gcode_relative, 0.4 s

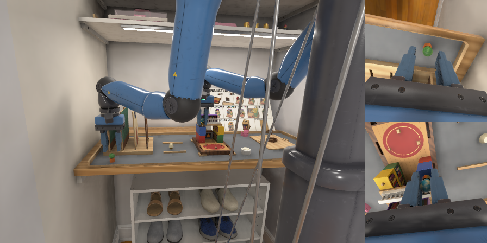R 469 95 130, -1 -1 -100, 3 100 -1, 20. L 331 475 67, 0 0 -100, 2 100 0, 38. Base. Camera -384 322 328, 96 -15 -22, -15 -99 2

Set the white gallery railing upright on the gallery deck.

T1 G91 G1 X0.0 Y0.0 Z-0.5 A0.0 B0.0 C0.0 S16.6
T2 G91 G1 X0.0 Y2.9 Z-0.9 A0.1 B0.0 C0.2 S38.0
